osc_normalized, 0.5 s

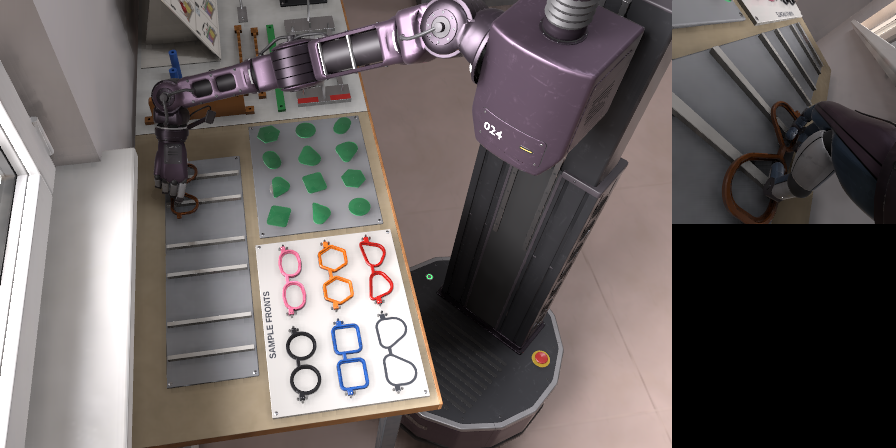R 425 -536 7, 15 -12 -98, 63 78 0, 20, tips 14 17 90, 14 63 92, 6 37 63, -8 34 55, -18 33 50. Base. Camera 850 285 1119, -43 -39 -82, -67 74 1

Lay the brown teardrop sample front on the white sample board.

[0.003, -0.004, -0.008, 0.000, 0.000, 0.000, 0.67, 0.006, 0.031, 0.000, 0.010, -0.035, 0.001, 0.000, 0.000, 0.000, 0.000, 0.000, 0.000, 0.000, 0.000, 0.000, 0.000, 0.000, 0.000]
